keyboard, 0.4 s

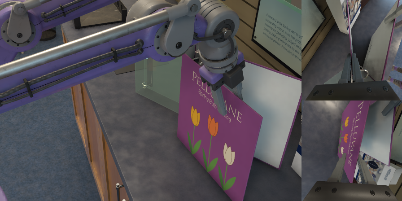R 173 476 634, 30 92 26, 77 -39 50, 35. L 184 477 822, 42 84 -33, -62 0 -79, 3. Camera 743, 0 60 80, 100 0 0

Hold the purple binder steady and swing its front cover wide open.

R> a78 r1 s39 i6 e12 j8 L> x3
